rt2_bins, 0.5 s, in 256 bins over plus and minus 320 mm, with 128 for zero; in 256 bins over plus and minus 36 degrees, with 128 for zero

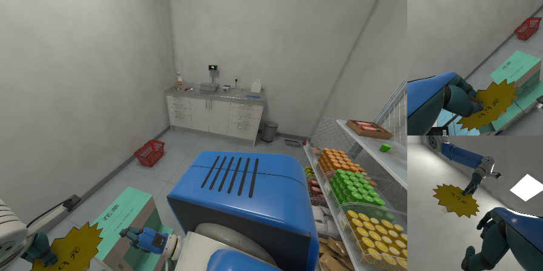R 401 -188 1020, 95 17 -26, 25 5 97, 28, tips 16 17 106, 16 77 108, 6 44 74. L 450 -73 1161, -14 0 -99, -99 -1 14, 0, tips 15 -40 124, 21 -51 125, 4 -52 125. Base. Head -70 32. Camera 83 -88 1562, 29 -79 -53, -94 -34 0

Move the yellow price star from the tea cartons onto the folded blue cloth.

0 128 128 128 128 128 128 179 128 128 128 128 128 128 128 128 128 128 128 128 128 128 128 254 128 128 128 128 128 128 128 128 128 128 95 128 128 128
